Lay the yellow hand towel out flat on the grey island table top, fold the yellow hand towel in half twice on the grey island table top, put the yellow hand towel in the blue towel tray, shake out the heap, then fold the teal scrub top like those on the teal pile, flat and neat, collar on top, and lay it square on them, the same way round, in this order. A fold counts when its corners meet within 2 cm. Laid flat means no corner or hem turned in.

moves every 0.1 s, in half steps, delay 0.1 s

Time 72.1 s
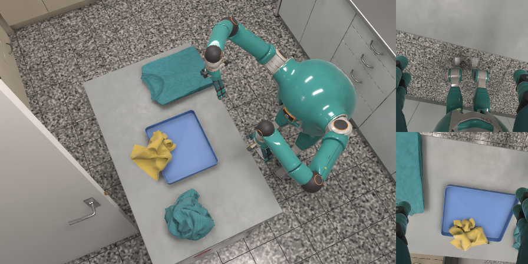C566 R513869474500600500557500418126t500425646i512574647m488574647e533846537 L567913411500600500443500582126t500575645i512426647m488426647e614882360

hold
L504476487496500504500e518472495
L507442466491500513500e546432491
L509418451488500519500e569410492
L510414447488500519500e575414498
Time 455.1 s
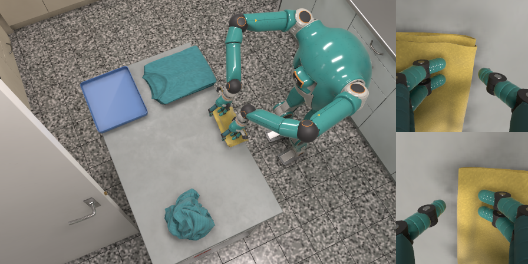C566 R519941472465593485585537537040t500471645i512528646m488528646e547857549 L534941438466593485415463462040t500529645i512472646m488472646e609855407

R483500492 L485502492
R490484496 L493486496i500498501
R500468500 L500468500
R504454501 L504454501
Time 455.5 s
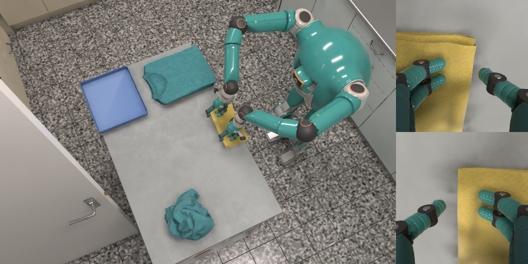C566 R517939471466593485585537537040t500471645i512528646m488528647e547856549 L532939437466593485415463462041t500529645i512471647m488472647e609854407

R509458502 L507456501i500501500
R506474500499500499500 L504474501
hold
hold
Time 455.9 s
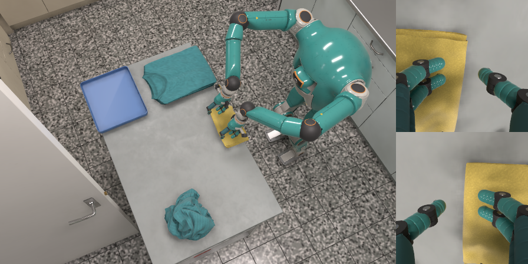C566 R518932471466593485585537537040t500471645i512528646m488528647e548853550 L533932437466593485415463462041t500529645i512471647m488472647e611851406

R500500500
R506500503500500503500 L506500503499502501500
R530502514496500513500e504480514 L530502514492502512500
R557506527491500525500 L557506527488500522500
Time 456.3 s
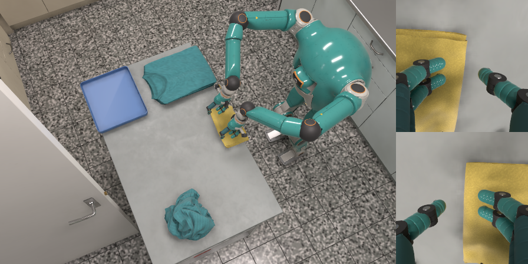C566 R519932472464592485585539537040t500471645i512528646m488528647e548851551 L534932437465592484416461463041t500529645i512472647m488472647e612850406

R569506531487500529500 L568508538489500527500
R572510530489500527500 L573510539489500527500e504492498
R571508529489500527500 L571510538487500529500
R568510529487500529500 L567510536487500529500
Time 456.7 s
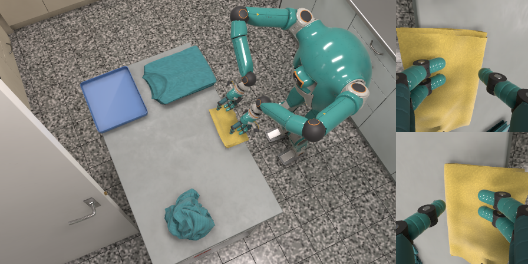C566 R533933478446581477574558533040t500471645i512528646m488528647e548850555 L548933445447581476425442468041t500529645i512472647m488472647e613848405

R558522525487500532500e496534472 L557522530486500530500e471534523
R548536519486502533500 L546534523486500533500
R543542515485500535500 L542540519486500533500
R539540514486500530500e502576445 L539538516487500532500e460574542
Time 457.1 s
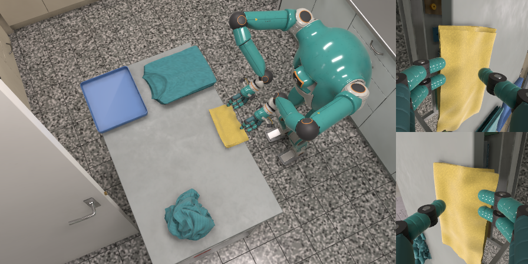C566 R545938483429563470558577525040t500471645i512528646m488528647e547861547 L560938451430564469441423475041t500529645i512472647m488472647e606859410

R525522509491500519500 L525522512491500522500
R509506502496500507500
hold
R500502500
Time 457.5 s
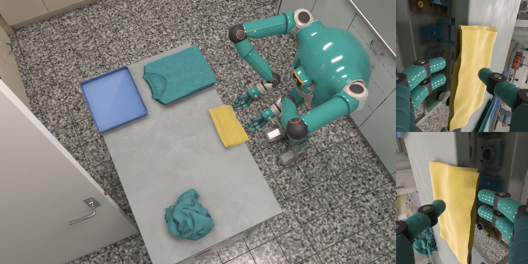C566 R549942485422552466548585521040t500471645i512528646m488528647e547867542 L564942453422553465452415479041t500529645i512472647m488472647e603865414

hold
hold
R494514497499500507500t500496500i500505500m500504500 L494514495499500507500t500504501i500496500m500496500
R490528493496500513500e511514461 L487526491496500513500e492528512
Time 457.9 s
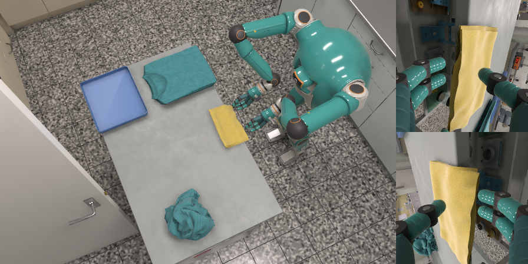C566 R548943485421551466547586520041t500470645i512528646m488529647e548868542 L563943452421551465453414480042t500530645i512471647m488471647e602866415

R488536492495500514500t500492500i500509500m500508500e521498432 L482534490495500514500t500508501i500492500m500492500e482516535
R484526491494500513500i500506500e528486428 L481528488495500514500t500506500e474494555
R477516490496500507500m500505500e516488458 L477518487e484486539
R470504486 L470506486
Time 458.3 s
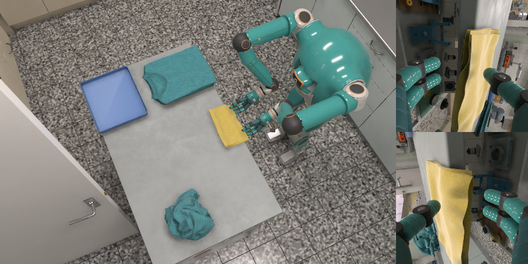C566 R545949482417542464539591517056t500463645i512536646m488536647e552867530 L559949450417543464461410483056t500537646i512464647m488464647e598867423

R465500485500500500500 L462500485500500500500
R465500485t500504500i500496500m500496500e499488504 L465500485t500495500i500505500m500504500e503488497
R481496491t500505500i500495500m500495500 L481496491m500505500
R499490499t500509500i500491500m500491500 L496490499t500491500i500509500m500509500
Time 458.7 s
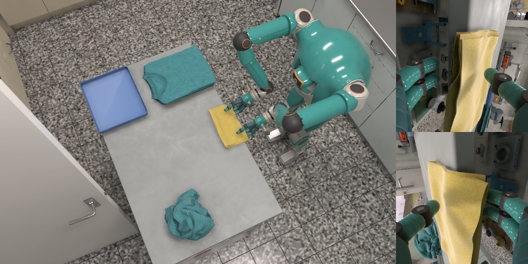C566 R538948480417542464539591517052t500465645i512534646m488534647e552865530 L552948447417542464461409483051t500534646i512467647m488466647e599865422

R506490503t500502500i500499500m500498500 L503488503t500494500i500506500m500505500
R507490504t500506499i500496499m500496499 L506488503t500491500i500509500m500508500
R506492505t500506500i500494500m500494500 L506492503
R504492504t500512500i500488500m500488500 L506494503t500491500i500509500m500509500
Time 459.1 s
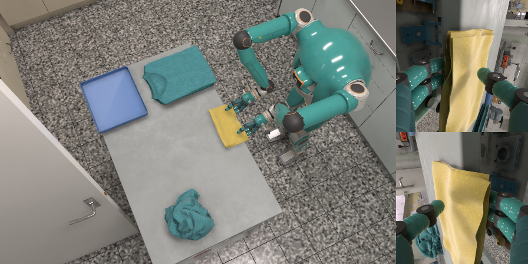C566 R540946480417542464539591517040t500472645i512529646m488529646e552863531 L553946447417543464461410483033t500525646i512475647m488474647e599863422

R506494503t500511500i500489500m500489500 L506494503m500512500
R506494503t500510500i500489500m500489500 L506494503t500494500i500506500m500506500
R504496501t500503499i500498499m500498499 L504496501t500494500i500506500m500506500
Rt500502500i500498500m500498500 Lt500496499i500504499m500502499
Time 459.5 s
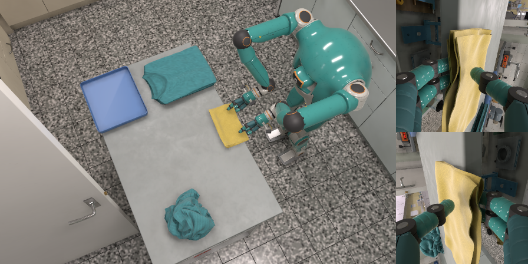C566 R541945481417542464539591517016t500483645i512517646m488517646e551863531 L555945448417543464461410483018t500518646i512483647m488483647e599862421

Rt500501500i500499500m500499500 Lt500493497i500506498m500506498
Rt500505498i500496499m500496499 Lt500499500i500502500m500502500
Rt500499500i500501500m500501500
Rt500503499i500498499m500498499
Rt500498501i500502501m500501501
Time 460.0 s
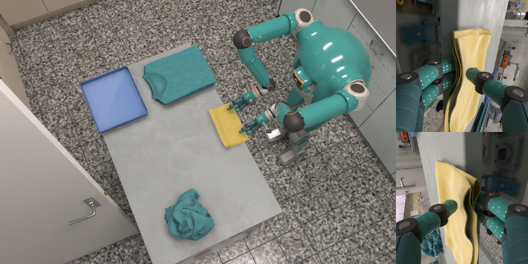C566 R541945481417542464539591517013t500486644i512516646m488516646e551863531 L555945448417543464461410483012t500515646i512486647m488486647e599862421

Ri500501500
Rt500502500i500498500m500498500
Rt500507498i500494499m500494498
Rt500508497i500493498m500493497
Rt500498501i500502501m500501501
Ri500502501m500502501
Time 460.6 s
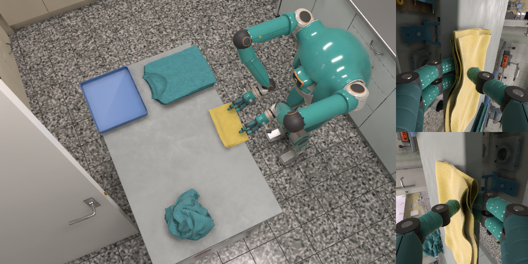C566 R541945481417542464539591517004t500491643i512511645m488511645e551863531 L555945448417543464461410483012t500515646i512486647m488486647e599862421

Rt500494503i500502502m500503502
Rt500497501m500501501
hold
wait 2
Rt500505500i500494500m500494500 Lt500494500i500506500m500506500
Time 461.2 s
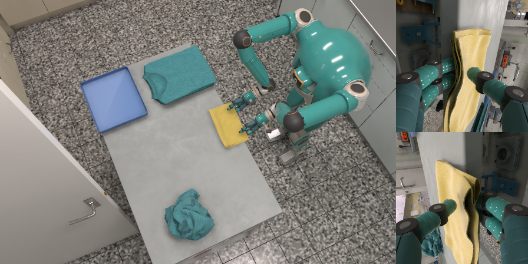C566 R541945481417542464539591517013t500484645i512514647m488515647e551863531 L555945448417543464461410483012t500515646i512486647m488486647e599862421

hold
Rt500505500i500494500m500494500 Lt500494500i500506500m500506500
Rt500505500i500494500m500494500 Lt500494499i500506499m500506499
Rt500505500i500494500m500494500 Lt500493499i500507499m500507499
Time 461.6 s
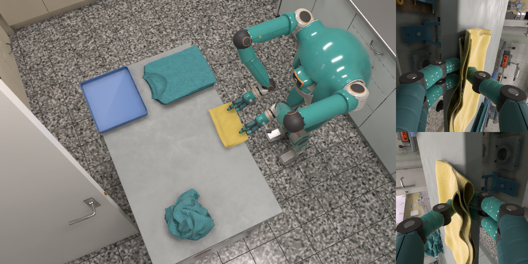C566 R541945481417542464539591517003t500489646i512508647m488509647e551863531 L555945448417543464461410483003t500511647i512491648m488491648e599862421

Rt500506499i500493499m500493499 Lt500497499i500507499m500507499
Rt500502499i500492499m500492499 Li500508499m500505499
Rt500508497i500493497m500493497 Lt500491496i500506497m500506497
Rt500513494i500491495m500490495 Lt500486495i500509496m500509496
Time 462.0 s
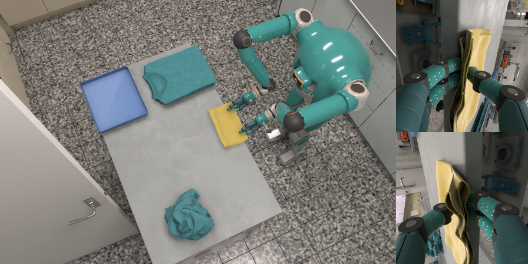C566 R541945481417542464539591517002t500487647i512505648m488507649e551863531 L555945448417543464461410483002t500512647i512493648m488492648e599862421

Rt500517493i500489494m500488494 Lt500483493i500511494m500511495
hold
hold
R496488499503500494500 L496488499501500496500
R488472495505500488500 L490472496505500488500
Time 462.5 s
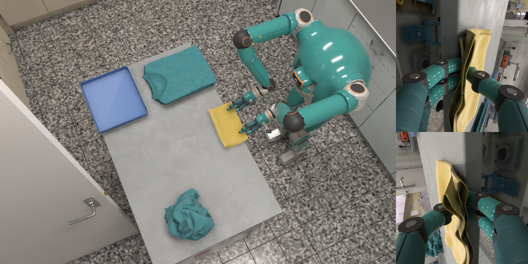C566 R540944481418544464540590518001t500489647i512506648m488507648e551861532 L554944448418544464460410482001t500511647i512492648m488492648e600861421

R483460492506500484500e500434530 L484458494508500483500e522434482
R481458494509500481500 L483458495507500480500
R481456491509500481500 L483456495507500480500
R481456491509500481500 L483456492508500483500
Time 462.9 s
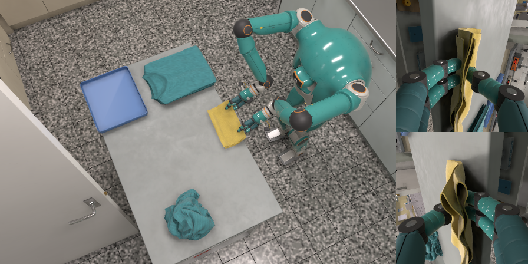C566 R537936479424556467551583523001t500489647i512506648m488508648e552847539 L551936446424556467448417478001t500510647i512492648m488492648e605847417

R481450491509500478500e513434536 L482448490509500481500e537434483
R481440491510500477500 L482438490509500475500
R481432491510500474500 L481430491510500474500
R480430490510500474500e527432535 L480430493513500474500e546434493
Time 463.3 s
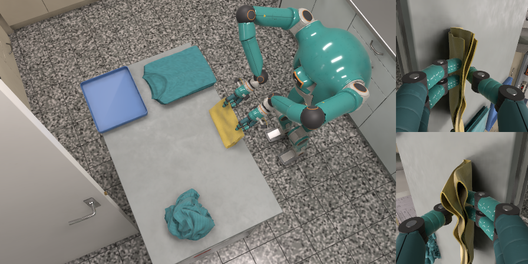C566 R533924477435570472564571528001t500489647i512506648m488508648e555833548 L547923444435570471436429472001t500510647i512492648m488492648e614833413

R478432488510500474500 L478432491513500474500
R478430488512500475500 L478430491510500474500
R478436491513500474500 L480436490511500473500
R478430491511500473500 L478430491510500474500
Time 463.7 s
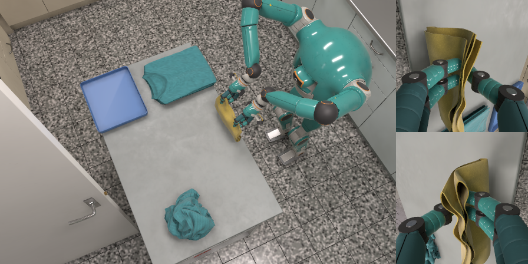C566 R529909475449583478576556534001t500489647i512506648m488508648e560823553 L543909443450583478424445467001t500510647i512492648m488492648e621823413

R487448494507500480500 L487448494509500481500
R496478496 L496478499504500490500
R500498500 L500496500
R500502500501500499500
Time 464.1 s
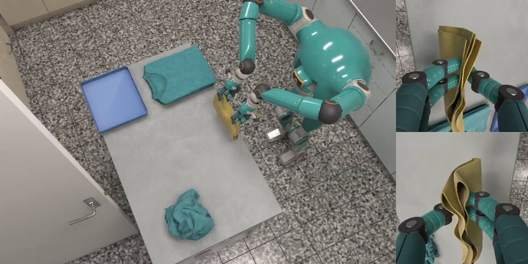C566 R527903474457588481581547535001t500489647i512506648m488508649e560822554 L541902442457588481419453465001t500510647i512492648m488492648e622822412

hold
hold
hold
hold
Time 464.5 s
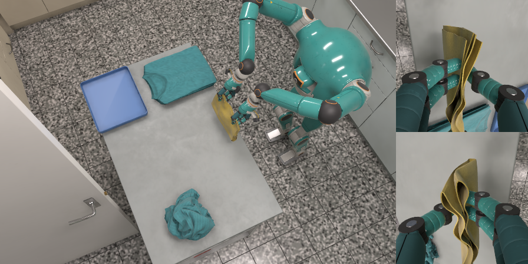C566 R527903474457588481581547536001t500489647i512506648m488508649e560823554 L541902442457588481419453465001t500510647i512492648m488492648e622822412

hold
hold
hold
hold
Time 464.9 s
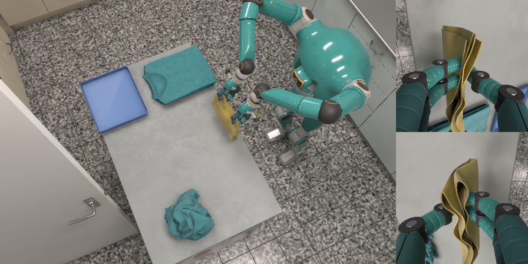C566 R527903474457588481581547536001t500489647i512506648m488508649e560823554 L541902442457588481419453465001t500510647i512492648m488492648e622822412

hold
hold
hold
hold
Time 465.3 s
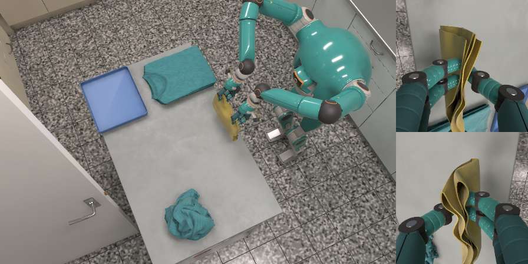C566 R527903474457588481581547536001t500489647i512506648m488508649e560823554 L541902442457588481419453465001t500510647i512492648m488492648e622822412

B502498500
B506494500
R499500501 B510489500
L496502502 B513484500
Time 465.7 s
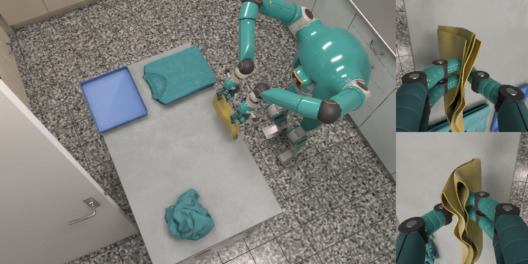C566 R525902475457588481581547536001t500489647i512506648m488508649e559823554 L540902443457588481419453465001t500510647i512492648m488492648e621822413

B517480500
B520477500
B523474500
B525471500
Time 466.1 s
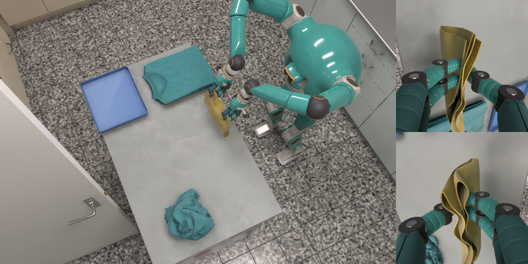C566 R513902481457588481581547536001t500489647i512506648m488508649e546822561 L527902449457588481419453465001t500510647i512492648m488492648e608822419

B527468500
B529466500
B531464500
B533463500
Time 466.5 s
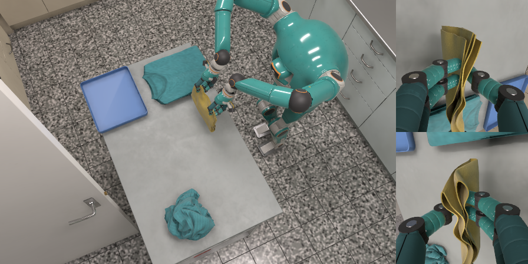C566 R496903489457588481581547536001t500489647i512506648m488508649e529822569 L510902457457588481419453465001t500510647i512492648m488492648e591822427

B533462500
B533462500
B533462500
B532463500
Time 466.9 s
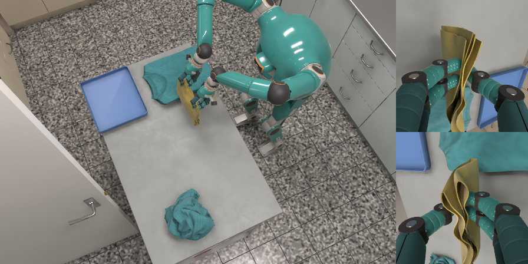C566 R476903499457588481581547536001t500489647i512506648m488508649e509823578 L490902467457588481419453465001t500510647i512492648m488492648e571822437

B531464500
B530465500
B528468500
B525471499
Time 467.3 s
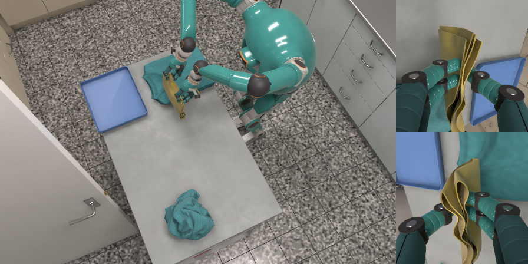C566 R458903508457588481581547535001t500489647i512506648m488508649e491823587 L472902475457588481419453465001t500510647i512492648m488492648e553822445

B522473499
B520476500
B517481501
B514485500
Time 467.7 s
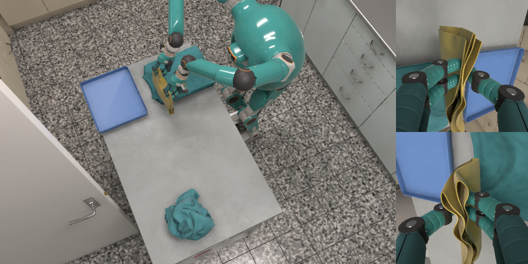C566 R445903514457588481581547535001t500489647i512506648m488508649e479822593 L460902482457588481419453465001t500510647i512492648m488492648e541822452

B510489500
B506493500
hold
B500499500
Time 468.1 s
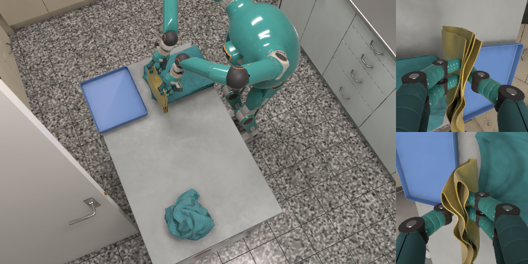C566 R441903516457588481581547535001t500489647i512506648m488508649e475823595 L456902483457588481419453465001t500510647i512492648m488492648e537822453

B501499500
B502498500
B502497500
B503497500
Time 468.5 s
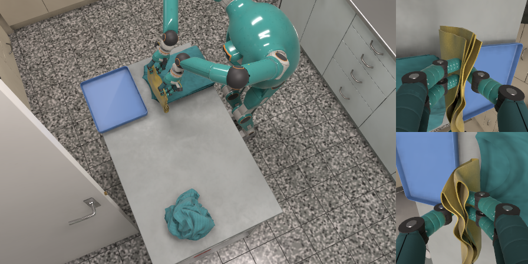C566 R441903516457588481581547535001t500489647i512506648m488508649e474823595 L455902483457588481419453465001t500510647i512492648m488492648e536822454

B504496500
B504495500
B504495500
B505495500
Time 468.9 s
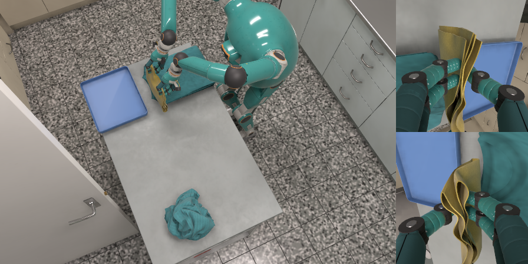C566 R438903517457588481581547535001t500489647i512506648m488508649e472823596 L453902485457588481419453465001t500510647i512492648m488492648e534822455

B505494500
B505493500
B506493500
B507493500
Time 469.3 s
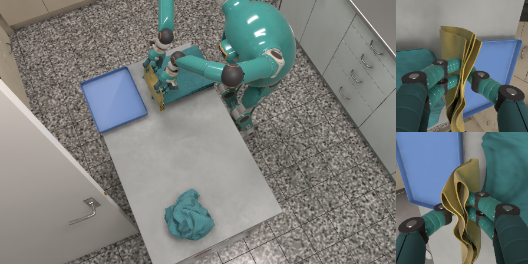C566 R435903518457588481581547535001t500489647i512506648m488508649e469823598 L450902486457588481419453465001t500510647i512492648m488492648e531822456

B507492500
B507492500
B507492500
B507492500
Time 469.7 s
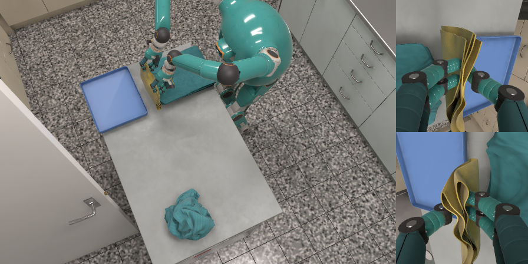C566 R431903520457588481581547535001t500489647i512506648m488508649e465823600 L445902488457588481419453465001t500510647i512492648m488492648e526822458

B507492500
B507492500
B507492500
B507492500
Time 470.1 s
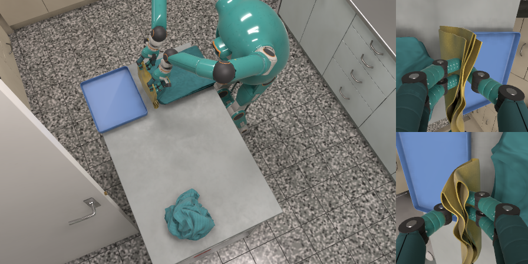C566 R427903522457588481581547535001t500489647i512506648m488508649e460823602 L441902490457588481419453465001t500510647i512492648m488492648e522822460

B507492500
B506492500
B506493500
B506493500
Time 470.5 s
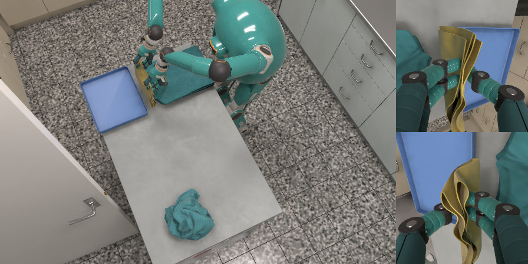C566 R423903524457588481581547535001t500489647i512506648m488508649e457823604 L437902492457588481419453465001t500510647i512492648m488492648e518822462

B506493500
B505494500
B504495500
B504495500
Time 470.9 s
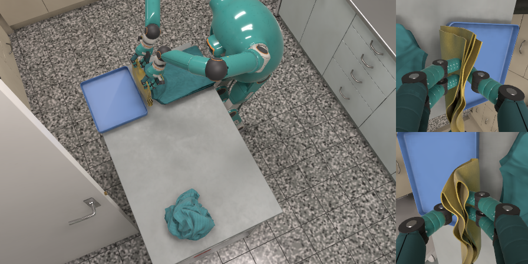C566 R420903526457588481581547535001t500489647i512506648m488508649e453823605 L434902494457588481419453465001t500510647i512492648m488492648e515822464

B504496500
B503496500
B503497500
B502498500
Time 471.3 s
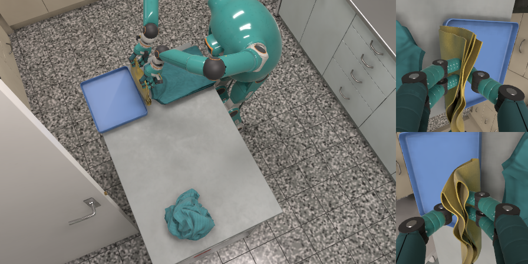C566 R418903527457588481581547535001t500489647i512506648m488508649e451823606 L432902495457588481419453465001t500510647i512492648m488492648e513822465

hold
B501499500
hold
hold
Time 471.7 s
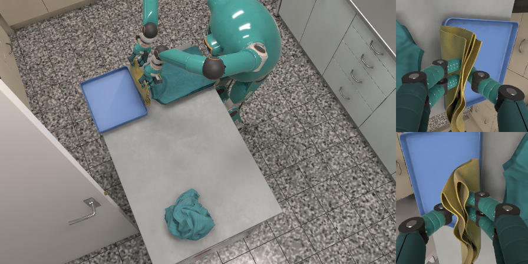C566 R417903527457588481581547535001t500489647i512506648m488508649e451822607 L432902495457588481419453465001t500510647i512492648m488492648e513822465

hold
hold
hold
hold
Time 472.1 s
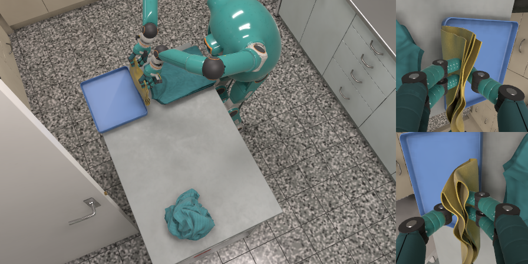C566 R417903527457588481581547535001t500489647i512506648m488508649e451823607 L432902495457588481419453465001t500510647i512492648m488492648e513822465

hold
hold
hold
hold
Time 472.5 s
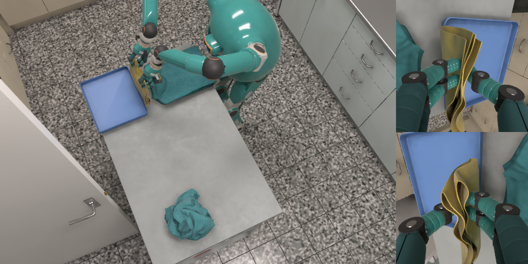C566 R417903527457588481581547535001t500489647i512506648m488508649e451823607 L432902495457588481419453465001t500510647i512492648m488492648e513822465

hold
hold
hold
hold
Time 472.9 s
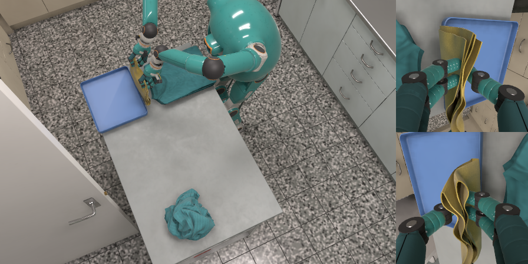C566 R417903527457588481581547535001t500489647i512506648m488508649e451823607 L432902495457588481419453465001t500510647i512492648m488492648e513822465

hold
hold
hold
hold
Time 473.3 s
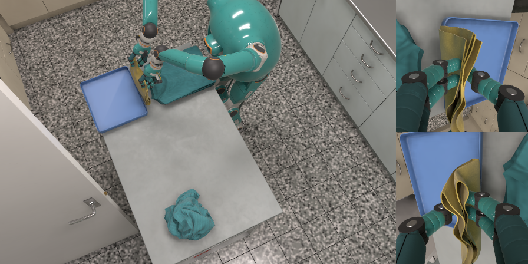C566 R417903527457588481581547535001t500489647i512506648m488508649e451823607 L432902495457588481419453465001t500510647i512492648m488492648e513822465

hold
hold
hold
hold
hold
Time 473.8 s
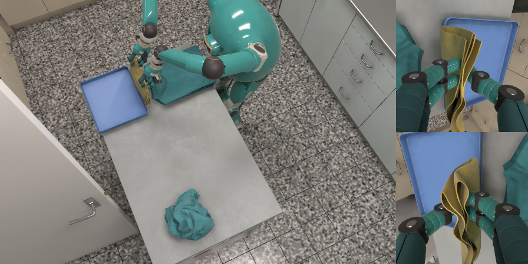C566 R417903527457588481581547535001t500489647i512506648m488508649e451823607 L432902495457588481419453465001t500510647i512492648m488492648e513822465

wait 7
R459504492496500507500 L459504492498500509500
R416508486492500517500 L417508484492500517500
R397514482493500520500 L400516479491500519500
R399514484491500522500 L400516479493500520500
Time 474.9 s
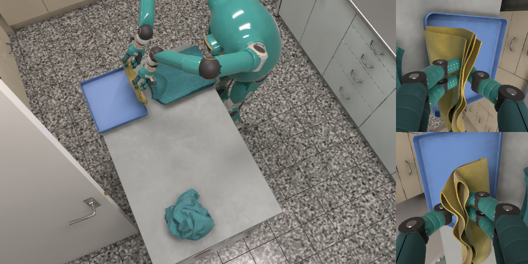C566 R403904524449583478576555533001t500489647i512506648m488508648e448827605 L418904492449583477424445467001t500510647i512492648m488492648e506827468

R401512484490498520500e486530482 L403516479491500522500e456536533
R407512483490498520500 L407516481491500522500
R420514484491500519500 L420518478493500520500
R434522481492500517500 L432524474492500517500
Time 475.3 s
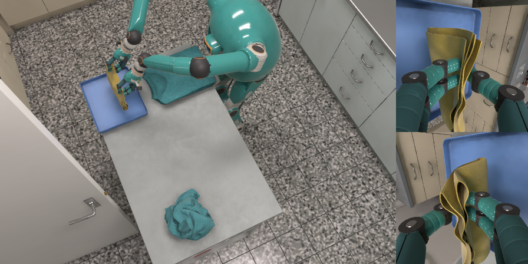C566 R383907521438574472568568530001t500489647i512506648m488508648e445834600 L398907487438574473432433470001t500510647i512492648m488492648e497836474

R439522475494500516500 L439520472492500517500
R442524472494500516500 L441520473494500516500
R442524472494500516500 L439522475494500516500
R446524476492500515500 L445524477494500513500
